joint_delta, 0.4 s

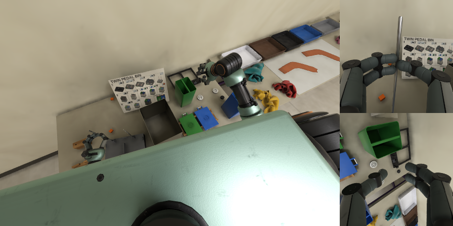R joints 2 33 124 27 -87 18, 520 -331 402, 57 0 -82, 82 0 57, 32, tips 0 -25 146, 12 24 147, -12 24 146. L joints -44 22 104 25 30 86, 373 330 298, 100 -6 -2, -5 -100 2, 0, tips 0 9 130, 12 -7 131, -12 -8 131. Torso joints 936. Base. Camera 109 -17 915, 40 -11 -91, -27 -96 0

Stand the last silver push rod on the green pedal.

R500499500499499500501t500499500i500500500m500500500 L499501500501501500500t500496497i500504498m500502499 T493 B500500500
